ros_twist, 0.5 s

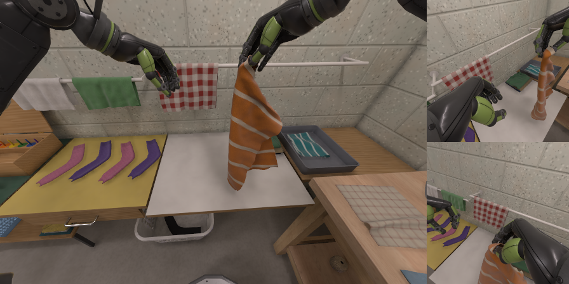R 486 -76 517, 3 48 -88, 97 18 13, 0, tips 15 45 121, 22 56 125, 4 55 124, -12 52 122, -27 54 109. L 485 111 465, -5 -43 -90, -94 32 -10, 21, tips 15 -28 125, 21 -64 125, 4 -64 125, -13 -65 121, -28 -67 110. Base. Head 0 40. Camera 108 0 599, 76 0 -65, 0 -100 0

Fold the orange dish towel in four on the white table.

right_twist: {linear: {x: 0.000, y: 0.000, z: 0.000}, angular: {x: 0.00, y: 0.00, z: 0.00}}
right_gripper: {position: 0.000}
right_thumb: {thumb_x: 0.000, thumb_y: 0.000, thumb_z: 0.000}
right_index: {index_x: 0.000, index_y: 0.000, index_z: 0.000}
right_middle: {middle_x: 0.000, middle_y: 0.000, middle_z: 0.000}
right_ring: {ring_x: 0.000, ring_y: 0.000, ring_z: 0.000}
right_little: {little_x: 0.000, little_y: 0.000, little_z: 0.000}
left_twist: {linear: {x: 0.000, y: 0.000, z: 0.000}, angular: {x: 0.00, y: 0.00, z: 0.00}}
left_gripper: {position: 0.035}
left_thumb: {thumb_x: 0.000, thumb_y: 0.013, thumb_z: 0.000}
left_index: {index_x: 0.000, index_y: -0.014, index_z: 0.000}
left_middle: {middle_x: 0.000, middle_y: -0.015, middle_z: 0.000}
left_ring: {ring_x: 0.000, ring_y: -0.014, ring_z: 0.000}
left_little: {little_x: 0.000, little_y: -0.015, little_z: 0.000}
cmd_vel: {linear: {x: 0.000, y: 0.000}, angular: {z: 0.000}}
head: {pan: 0.00, tilt: 0.00}
